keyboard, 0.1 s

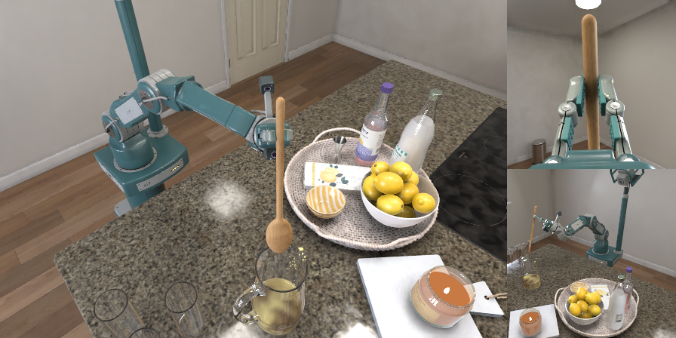R 37 303 383, 6 -61 -79, -100 0 -8, 11. Base. Camera 776, -1 70 72, 100 1 0

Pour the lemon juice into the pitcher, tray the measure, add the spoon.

> f3 s1 x11
